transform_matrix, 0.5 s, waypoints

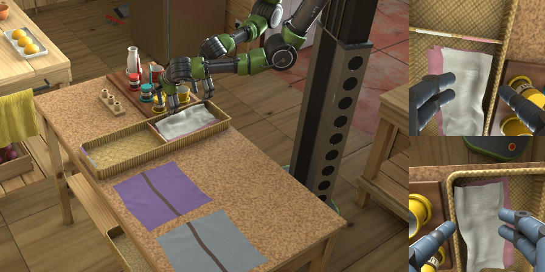R 447 -44 120, -1 2 -100, -39 92 2, 52, tips 0 -35 146, 12 34 147, -12 34 147. L 603 22 121, 5 -12 -99, 38 -92 13, 53, tips 0 36 146, 12 -34 147, -12 -34 147. Base. Camera 904 1535 1183, -23 -75 -61, -96 26 3
right matrix: -0.922 -0.387 -0.006 0.447 -0.387 0.922 0.023 -0.044 -0.003 0.024 -1.000 0.120; gripper: 0.052; thumb: 0.000 -0.035 0.146; index: 0.012 0.034 0.147; middle: -0.012 0.034 0.147
left matrix: 0.923 0.382 0.048 0.603 0.385 -0.916 -0.117 0.022 0.000 0.127 -0.992 0.121; gripper: 0.053; thumb: 0.000 0.036 0.146; index: 0.012 -0.034 0.147; middle: -0.012 -0.034 0.147
base: 0.000 0.000 0.000

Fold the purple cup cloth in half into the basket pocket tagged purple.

right matrix: -0.908 -0.419 -0.021 0.445 -0.419 0.906 0.051 -0.029 -0.002 0.055 -0.998 0.132; gripper: 0.061; thumb: 0.000 -0.040 0.146; index: 0.012 0.039 0.147; middle: -0.012 0.038 0.147
left matrix: 0.916 0.399 0.041 0.601 0.401 -0.911 -0.101 0.043 -0.003 0.109 -0.994 0.133; gripper: 0.060; thumb: 0.000 0.039 0.145; index: 0.012 -0.039 0.147; middle: -0.012 -0.038 0.147
base: 0.000 0.001 0.000
